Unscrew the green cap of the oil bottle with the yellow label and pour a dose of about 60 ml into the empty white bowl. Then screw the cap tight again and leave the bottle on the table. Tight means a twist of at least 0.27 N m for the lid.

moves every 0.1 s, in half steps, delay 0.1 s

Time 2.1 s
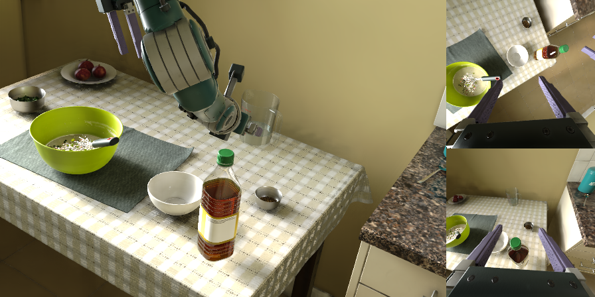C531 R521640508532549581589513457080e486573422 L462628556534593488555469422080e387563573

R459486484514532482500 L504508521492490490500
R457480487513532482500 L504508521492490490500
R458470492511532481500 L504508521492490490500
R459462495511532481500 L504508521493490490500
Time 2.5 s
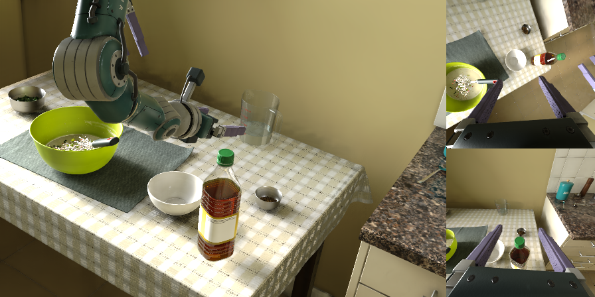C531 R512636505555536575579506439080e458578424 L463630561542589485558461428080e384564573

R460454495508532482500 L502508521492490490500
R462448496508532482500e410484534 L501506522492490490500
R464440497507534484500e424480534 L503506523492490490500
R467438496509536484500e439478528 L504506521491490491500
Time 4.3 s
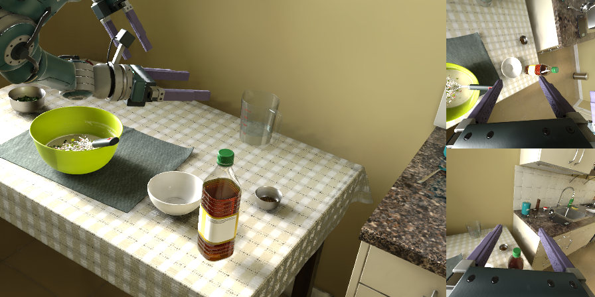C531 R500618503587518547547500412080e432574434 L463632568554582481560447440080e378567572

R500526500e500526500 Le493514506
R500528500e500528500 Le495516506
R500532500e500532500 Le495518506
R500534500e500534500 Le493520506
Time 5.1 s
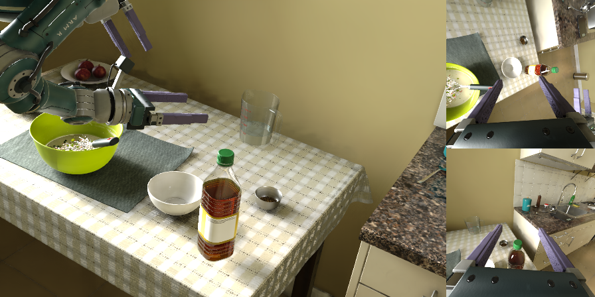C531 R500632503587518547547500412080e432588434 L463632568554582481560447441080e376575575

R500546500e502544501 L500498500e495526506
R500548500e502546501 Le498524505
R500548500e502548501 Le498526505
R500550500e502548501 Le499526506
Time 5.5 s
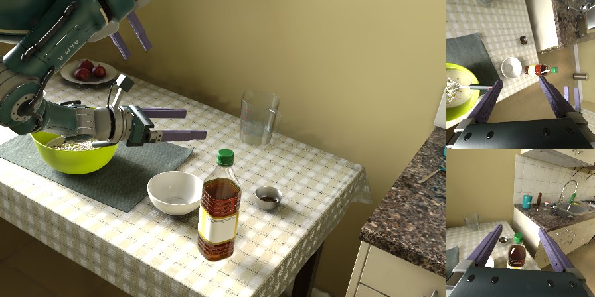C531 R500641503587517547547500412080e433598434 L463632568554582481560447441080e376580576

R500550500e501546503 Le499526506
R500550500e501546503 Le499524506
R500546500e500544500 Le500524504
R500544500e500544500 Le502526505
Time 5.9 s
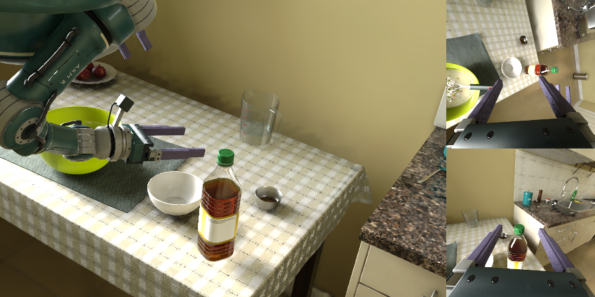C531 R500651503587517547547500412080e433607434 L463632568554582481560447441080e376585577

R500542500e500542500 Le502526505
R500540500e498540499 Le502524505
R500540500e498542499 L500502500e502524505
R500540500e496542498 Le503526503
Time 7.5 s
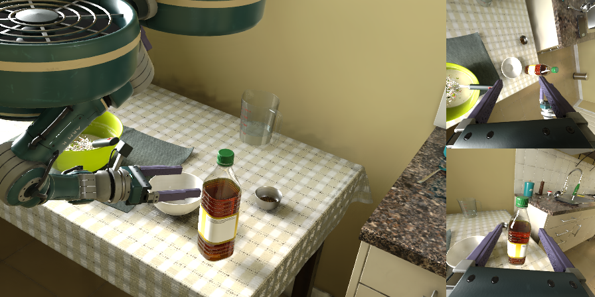C531 R500674503587518547547500412080e432629434 L463632568554582481560446441080e378598579

hold
R515504507 L500502500505508498500
R532510517500498500500e524526504 L500500500511516496500
R551514527 L500500500515522496500
R566516534500496500500 L500500500516522494500
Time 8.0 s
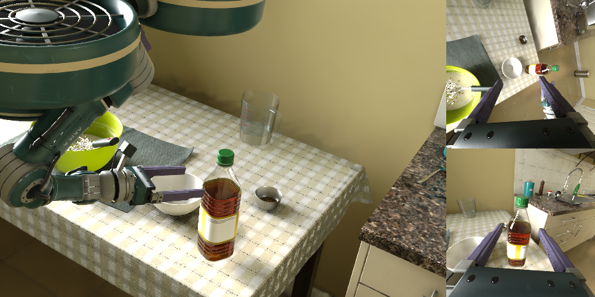C531 R504675505586517547548500412080e436634435 L463632568554582481555448434080e378599579

R571518536502496501500 L500500500514522493500
R571522536 L500502500513520495500
R564528533499498502500 L500502500512520497500
R553534528499496502500 L500500500515520496500
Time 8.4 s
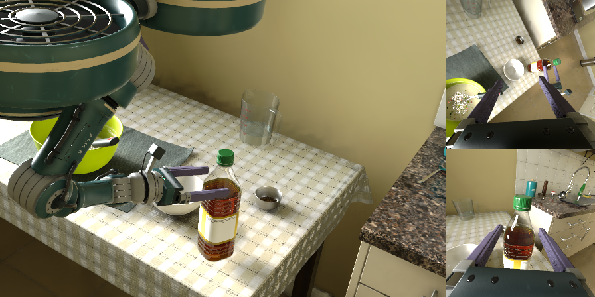C531 R517678511586517549550501413080e441640440 L463632568554582481544453423080e378599579

R532536517 L500500500513522495500
R516536507 L500500500513520495500
R504536502 L500502500508512497500
R500534500
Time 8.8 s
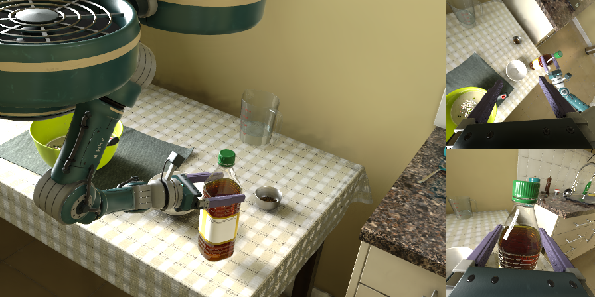C531 R524685516584517551551501414080e449646444 L463632568554582481530460413080e378599579

R498532499
R500530500
R501524498
R501518498
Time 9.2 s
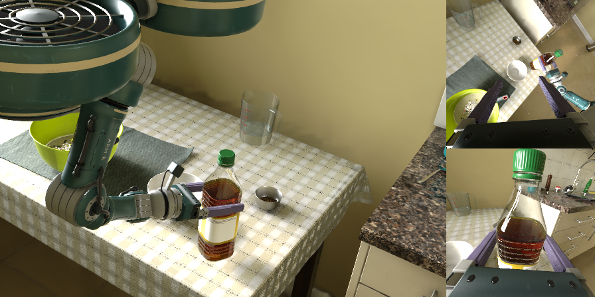C531 R525692516585517551551501414080e454648446 L463632568554582481528461412080e378599579

hold
R500504500
hold
R500500500500500500460
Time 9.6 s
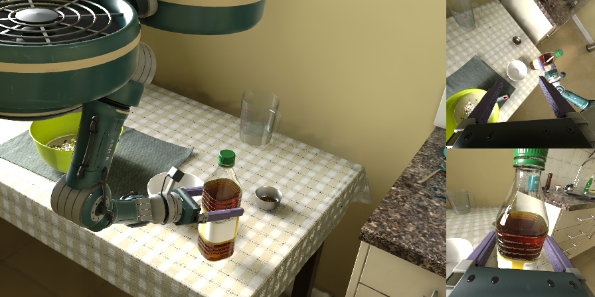C531 R524694516585517551551501414080e454649446 L463632568554582481528461412080e378599579

R500500500500500500460
R500500500500500500460
hold
hold
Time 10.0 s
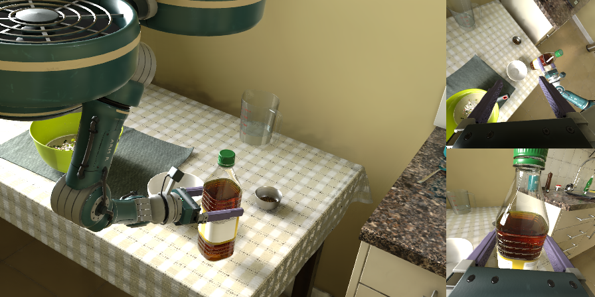C531 R524694516585517551551501414080e454649446 L463632568554582481528461412080e378599579

R500500500500500500490
R500496500500500500490
R500490500500500500490
R500478500501500498490
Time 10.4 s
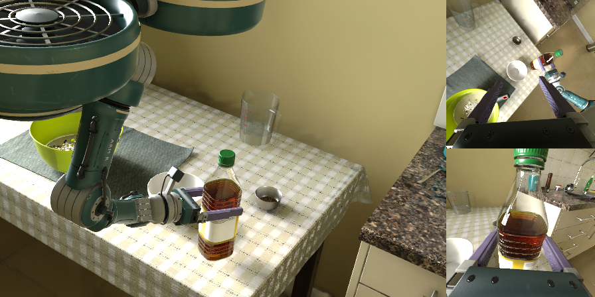C531 R524694516584518551551501414076e454649446 L463632568554582481528461412080e378599579

R502464501
R504460502
R502460501
R502468501
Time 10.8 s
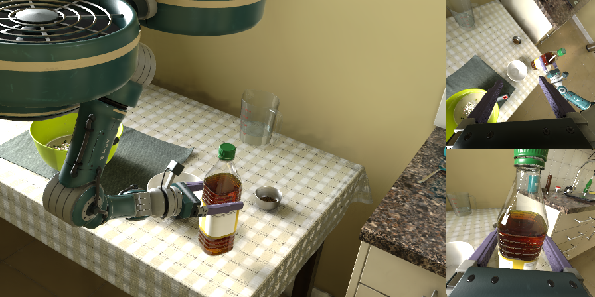C531 R524688516584518551551501414076e450647445 L463632568554582481528461412080e378599579

hold
hold
R502496501
hold
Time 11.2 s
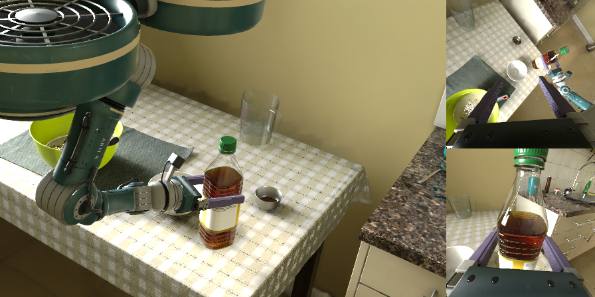C531 R524685516585517551551501414076e449646445 L463632568554582481528461412080e378599579

R500496500498500499500 L503500499500500500476
R498496505495496496500 L508502493500502500500
R493494515491492491500 L516506483497502501500
R489492524486486487500 L526512472497502503500
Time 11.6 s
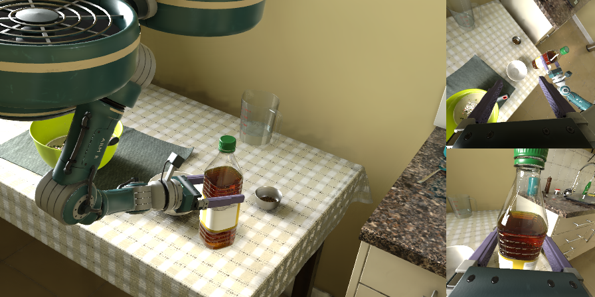C531 R524685516584517551552499415076e449646445 L464632568554582481528461412080e378599579

R484490530481482483500 L533516466497504503500
R483490534480480480500 L537516462496504500500
R482490536479478479500 L537516462496504500500
R482490536479478479500 L537516462495502502500
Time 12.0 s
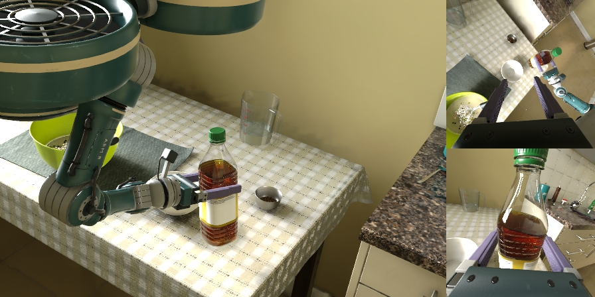C531 R521684521580514558560483422076e451647444 L470635561552582477526459413056e385601579

R483490532479478479500 L537516462495504502500
R483490532480480480500 L539516463495504502500
R483490534479480479500 L539516463495504502500
R483490534479480479500 L537516462
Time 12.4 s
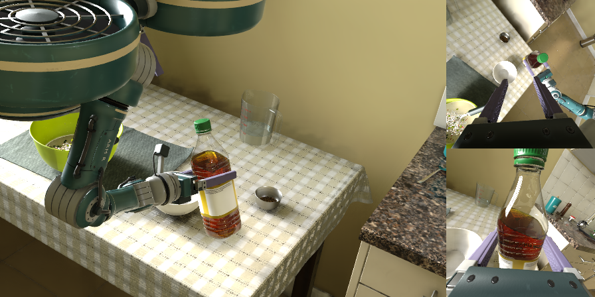C531 R517683528572513568567463436076e453647444 L477638554550582473525456414056e394603578

R483490532480480480500 L534514463497502501500
R486492527483482484500 L529512469497504501500
R491494520488486488500 L523508478497502501500
R495496511493494492500 L514504489
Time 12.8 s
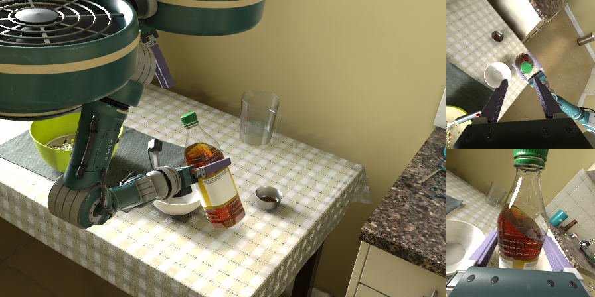C531 R513681535563514576569446452076e454648445 L485642546548582469523454414056e404605576

L506502496498500499500
R500496500499500497500
hold
hold
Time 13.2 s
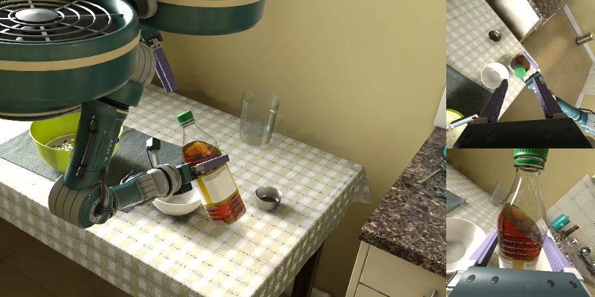C531 R513681536562514577569443455076e454648445 L486642545548582469523453415056e404605575

hold
L509514495500500500490
L518530490
L528550482e525514487
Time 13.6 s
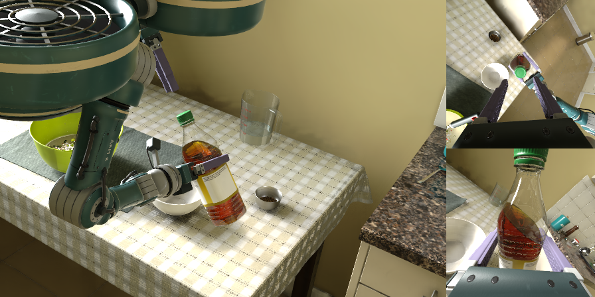C531 R513681536562514577569443455076e454648445 L487644544548582469523453415056e406606575

R502498501499500497500 L534560478e528524482
L533554480e526524481
L524540485
R500496500 L514522493
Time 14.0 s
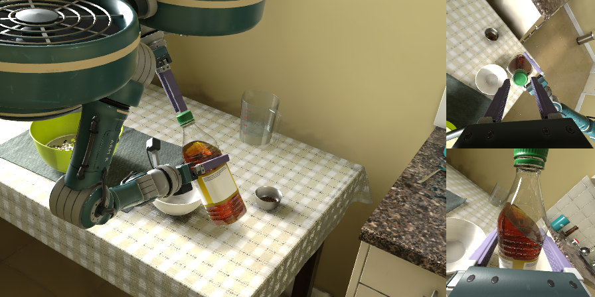C531 R513681536562514577569443455076e454648445 L493655540548582468523453415046e411610571

hold
hold
L499498502500500500460
L502498501500500500460
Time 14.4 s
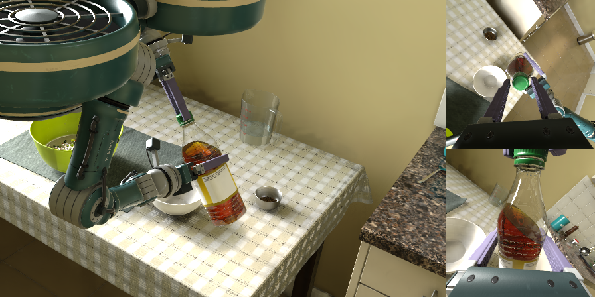C531 R513681536562514577569443455076e454648445 L494657539548582468523453415046e411611571

L502500501500500500460
hold
L500500500500500500460
L500500500500500500464
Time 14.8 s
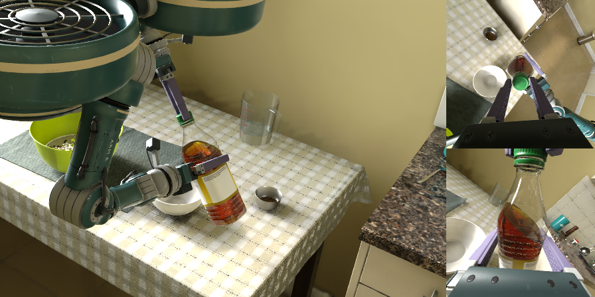C531 R513681536562514577569443455076e454648445 L494657539548582468523453415036e411611571

L500498500500498500500
L502500501494488504500
L502500501484474510500
L502498501472454518500
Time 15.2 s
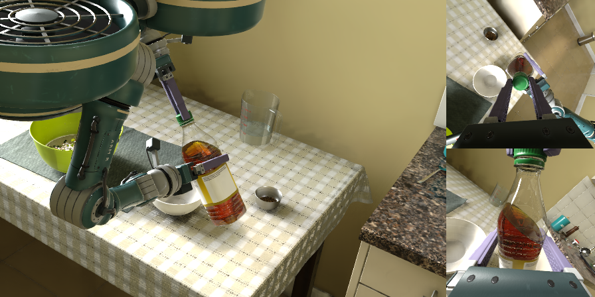C531 R512681536561514578569443456076e455648444 L494657539548582469526453416035e411611571

L499498502465438524500
R503496499502506496500 L499498502456426529500
L501500503450416533500
R503498499499502497500 L501500503450414534500
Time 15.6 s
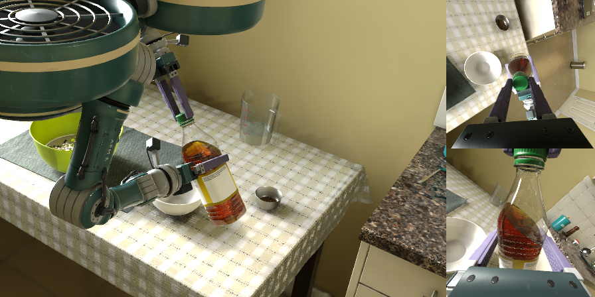C531 R513681536562514577569443455076e454648445 L494657539548582469561443445035e411613570

L500500500451414535500
R503496499 L500498500451414535500
L499498502450414534500
L499500502450416534500
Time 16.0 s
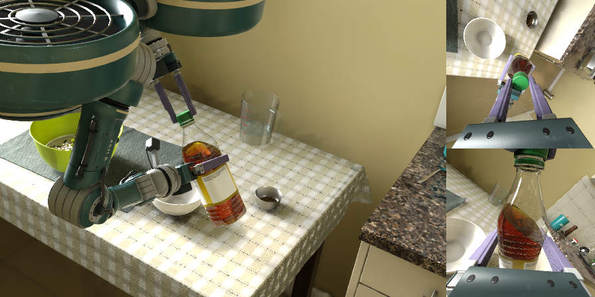C531 R513681536563514577568443454076e454648445 L494657539549582469587453512035e411615569

L500500500450414534500e501502498
L500498500450416534500
L499498502450416534500
L497500501449414536500
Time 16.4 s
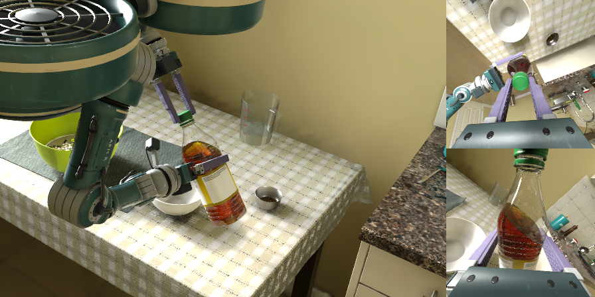C531 R513681536563514576568442455076e454648445 L494657540549582469563492577035e411617568

L498500499447414535500
L498498499448414534500
L500498500448414534500
L500498500448416534500
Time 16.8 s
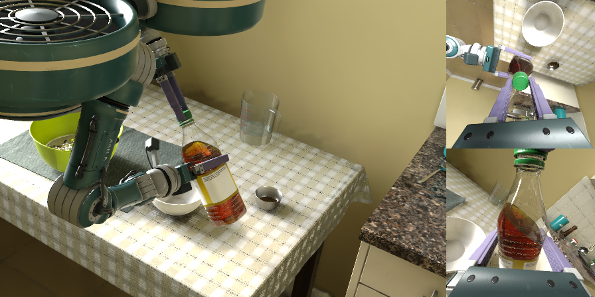C531 R513681536563514576568442455076e454648445 L494657540549582470512528595035e411619567

L500498500448416534500
L500498500448416534500
R502498501 L501498498448416534500
L501498498449414532500
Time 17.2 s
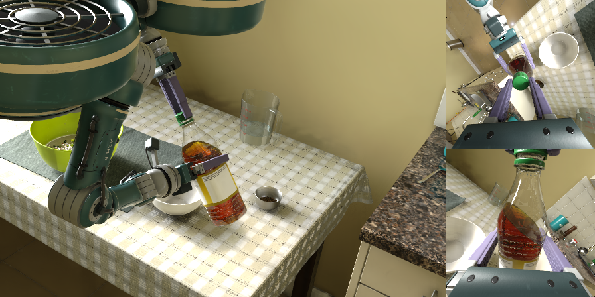C531 R513681536563514577568442455076e454648445 L494656540548582469444555562035e412622565

L501498498449414532500
L500498500449414532500e499512493
L500498500449414532500
L500498500449414532500
